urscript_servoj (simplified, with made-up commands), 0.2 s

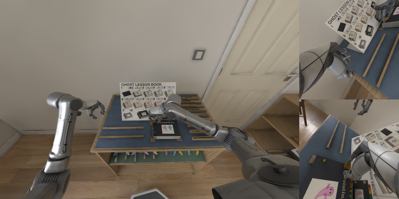R joints 27 42 -38 120 53 -70 -5, 556 -138 869, 3 -2 -100, 46 89 -1, 18, tips 14 24 134, 16 68 137, 7 47 80, -11 43 71. L joints 27 20 -4 116 42 -101 -11, 617 224 954, 0 0 -100, -74 67 0, 33, tips 15 -26 134, 26 -75 135, 7 -75 136, -11 -43 71. Torso joints 758. Base. Head -12 41. Camera 138 -17 1464, 73 -15 -66, -20 -98 0
right: servoj([0.4797, 0.7322, -0.6670, 2.0948, 0.9310, -1.2214, -0.0841])
right: rq_move(212)
right: set_thumb([0.014, 0.024, 0.134])
right: set_index([0.016, 0.068, 0.137])
right: set_middle([0.007, 0.047, 0.080])
right: set_ring([-0.011, 0.043, 0.071])
left: servoj([0.4748, 0.3481, -0.0614, 2.0185, 0.7256, -1.7603, -0.1873])
left: rq_move(175)
left: set_thumb([0.015, -0.026, 0.134])
left: set_index([0.026, -0.075, 0.135])
left: set_middle([0.007, -0.075, 0.136])
left: set_ring([-0.011, -0.043, 0.071])
set_torso([0.758])
set_base([0.000, 0.000, 0.0000])
set_head([-0.2053, 0.7238])

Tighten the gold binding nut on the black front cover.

right: rq_move(224)
right: set_thumb([0.015, 0.029, 0.134])
right: set_index([0.016, 0.068, 0.135])
left: rq_move(174)
left: set_thumb([0.015, -0.026, 0.135])
left: set_ring([-0.011, -0.044, 0.071])
set_base([0.000, 0.000, 0.0003])
